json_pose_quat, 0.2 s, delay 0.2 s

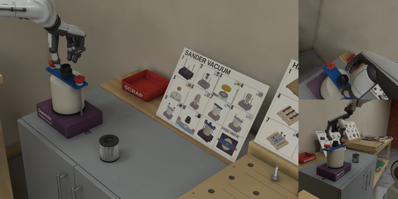R 503 -174 266, -1 0 -100, 100 9 -1, 58, tips 21 27 176, 34 106 178, 9 106 178, -14 57 94, -30 56 85. Base. Camera -686 -1413 1114, 70 50 -51, 59 -81 1
{"arm": {"position": [0.503, -0.174, 0.266], "rotation": [0.003, -0.675, -0.738, 0.001], "gripper": 0.058, "thumb": [0.021, 0.027, 0.176], "index": [0.034, 0.106, 0.178], "middle": [0.009, 0.106, 0.178], "ring": [-0.014, 0.057, 0.094], "little": [-0.030, 0.056, 0.085]}, "base": [0.000, 0.000, 0.000]}

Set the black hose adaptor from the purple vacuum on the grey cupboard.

{"arm": {"position": [0.503, -0.173, 0.232], "gripper": 0.048, "thumb": [0.021, 0.032, 0.176], "index": [0.034, 0.102, 0.178], "middle": [0.009, 0.101, 0.178]}}
